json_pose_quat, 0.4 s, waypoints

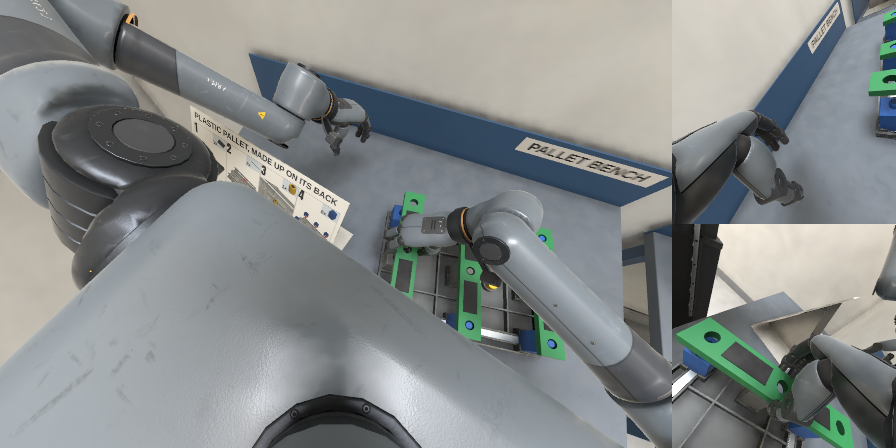R 321 0 137, 0 0 -100, -38 92 0, 42, tips 16 17 123, 26 75 125, 6 75 125, -13 42 56. L 461 258 173, 1 0 -100, -96 29 -1, 60, tips 16 -8 124, 27 -85 125, 6 -85 125, -13 -40 66. Base. Head 36 68. Camera 96 34 688, 30 22 -93, 59 -81 0
{"right": {"position": [0.321, 0.000, 0.137], "rotation": [0.001, -0.195, 0.981, 0.000], "gripper": 0.042, "thumb": [0.016, 0.017, 0.123], "index": [0.026, 0.075, 0.125], "middle": [0.006, 0.075, 0.125], "ring": [-0.013, 0.042, 0.056]}, "left": {"position": [0.461, 0.258, 0.173], "rotation": [0.001, -0.598, 0.802, -0.004], "gripper": 0.060, "thumb": [0.016, -0.008, 0.124], "index": [0.027, -0.085, 0.125], "middle": [0.006, -0.085, 0.125], "ring": [-0.013, -0.040, 0.066]}, "base": [0.000, 0.000, 0.000], "head": [0.629, 1.186]}

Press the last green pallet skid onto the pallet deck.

{"right": {"position": [0.309, 0.008, 0.119], "rotation": [0.001, -0.206, 0.978, 0.001], "gripper": 0.027, "thumb": [0.020, 0.047, 0.115], "index": [0.025, 0.059, 0.121], "middle": [0.006, 0.061, 0.120]}, "left": {"position": [0.461, 0.259, 0.173], "rotation": [0.002, -0.598, 0.802, -0.003], "middle": [0.006, -0.086, 0.125]}}
